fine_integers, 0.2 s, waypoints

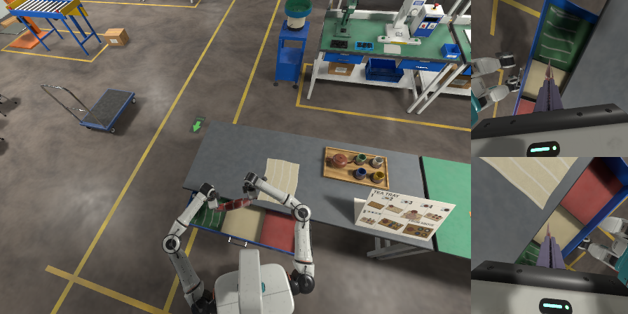R 542 -98 1008, 0 5 -100, -100 -4 0, 3. L 537 116 1007, 0 -5 -100, 100 4 0, 3. Base. Camera 80 -20 2284, 52 -3 -85, -19 -98 -8
54205,-9812,100784,-22357,21582,590,272,53684,11558,100675,21560,22389,-555,322,0,0,0

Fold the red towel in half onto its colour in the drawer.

54172,-9824,100824,-22365,21611,550,29,53638,11603,100731,21556,22379,-520,229,-176,-5,-1126
